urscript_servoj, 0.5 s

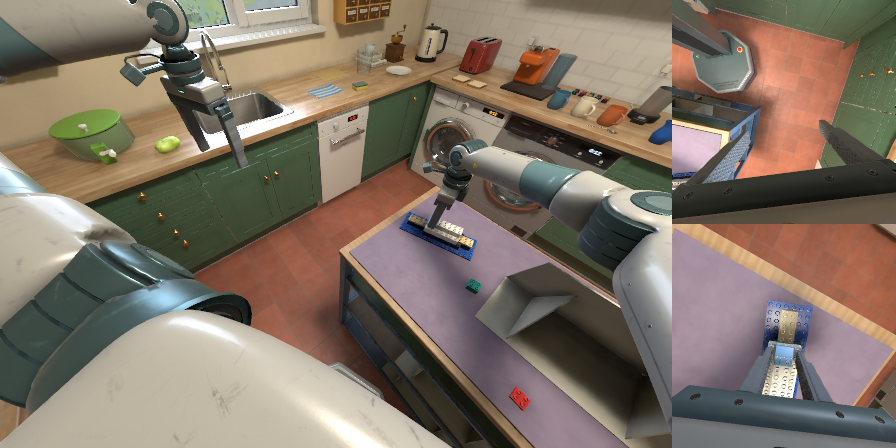R joints 85 3 -105 54 -86 75 -36, 730 5 935, 0 0 -100, 100 -4 0, 43. L joints 13 105 -3 117 108 -92 25, 400 543 1204, 0 0 -100, 0 100 0, 128. Torso joints 812. Base. Camera 121 42 1532, 54 32 -78, 51 -86 0
servoj([1.4812, 0.0551, -1.8253, 0.9500, -1.4934, 1.3060, -0.6298]) # right
rq_move(169) # right
servoj([0.2247, 1.8358, -0.0552, 2.0345, 1.8799, -1.6077, 0.4337]) # left
rq_move(0) # left
set_torso([0.812])
set_base([0.000, 0.000, 0.0000])

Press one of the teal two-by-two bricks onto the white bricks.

servoj([1.5247, 0.0672, -1.8086, 0.9847, -1.4760, 1.3429, -0.6137]) # right
servoj([0.2237, 1.8359, -0.0544, 2.0340, 1.8799, -1.6076, 0.4336]) # left
set_base([0.000, 0.000, 0.0003])
